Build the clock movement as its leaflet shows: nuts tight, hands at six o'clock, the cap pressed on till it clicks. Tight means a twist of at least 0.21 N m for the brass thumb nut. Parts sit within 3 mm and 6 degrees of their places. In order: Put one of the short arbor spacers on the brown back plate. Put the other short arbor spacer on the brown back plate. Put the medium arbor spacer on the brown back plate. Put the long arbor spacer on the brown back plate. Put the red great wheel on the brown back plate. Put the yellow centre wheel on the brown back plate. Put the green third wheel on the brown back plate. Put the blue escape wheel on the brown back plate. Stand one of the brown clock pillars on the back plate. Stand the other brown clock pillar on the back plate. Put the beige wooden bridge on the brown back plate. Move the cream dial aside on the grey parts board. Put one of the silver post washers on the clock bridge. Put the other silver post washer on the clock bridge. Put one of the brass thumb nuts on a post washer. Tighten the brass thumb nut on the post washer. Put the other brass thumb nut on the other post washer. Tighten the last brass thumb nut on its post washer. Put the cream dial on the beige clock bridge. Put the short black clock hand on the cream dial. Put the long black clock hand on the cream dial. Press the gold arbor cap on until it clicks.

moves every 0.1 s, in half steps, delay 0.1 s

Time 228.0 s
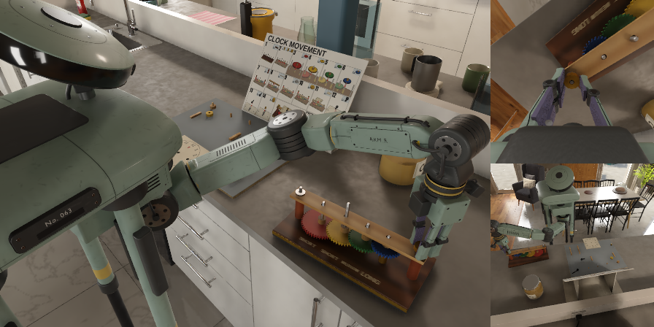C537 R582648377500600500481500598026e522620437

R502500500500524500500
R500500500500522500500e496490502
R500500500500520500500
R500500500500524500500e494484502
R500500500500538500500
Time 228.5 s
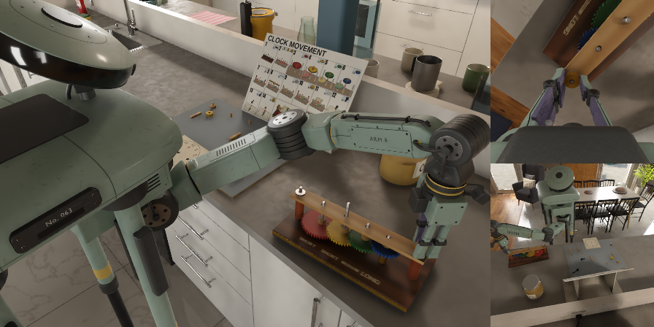C537 R582648377500600500503500600025e522619437

R498500500500552500500
R498500500500560500500e502502500
R498500500502560500500
R500500500502538500500
R502500498500514500500
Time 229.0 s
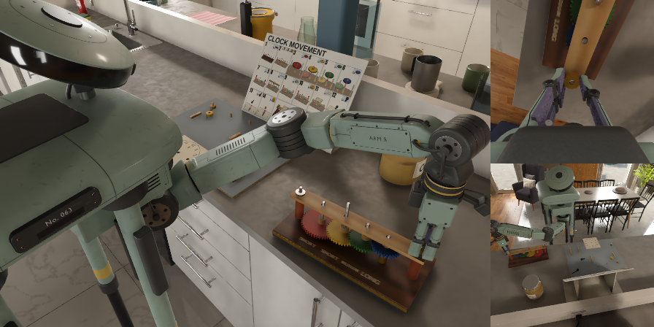C537 R582648377500600500545500589026e521619437

hold
hold
hold
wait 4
R500500498500502500514
R500500498500502500513
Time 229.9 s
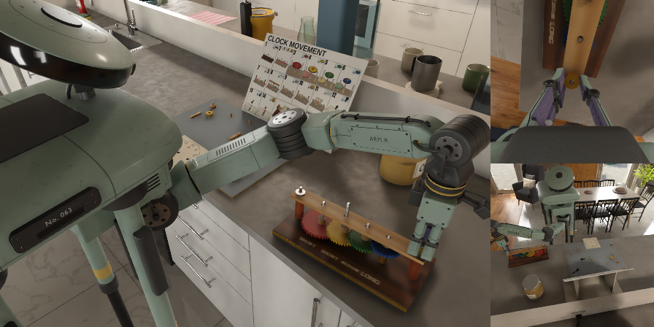C537 R582648377500600501550499587025e522619437

hold
hold
hold
hold
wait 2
R500482504500492500503
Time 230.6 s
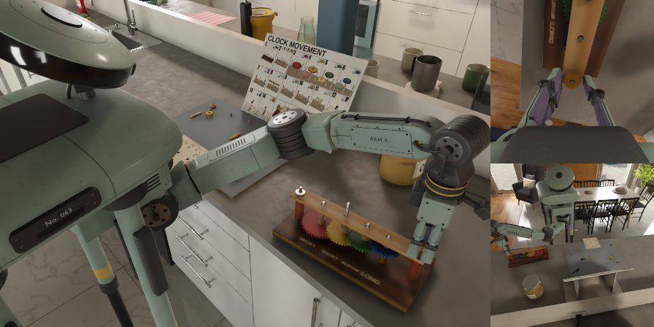C537 R582648377500600501551499586038e522619436

R494466516500482500500
R476460550500466500500e478478546
R459468588500452500500e463480588
R447480612498444500500e451488612
R439492619498438500500e441498619
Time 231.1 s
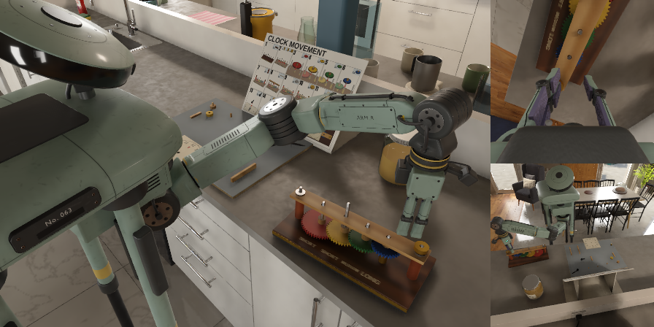C537 R576641390501600500524500597041e518615445

R435504619500438502500e433502613
R433510617500438504500e427504605
R433514617500436502500e417504601
R435514615500438502500e413504589
R435514613500438502500e409506581
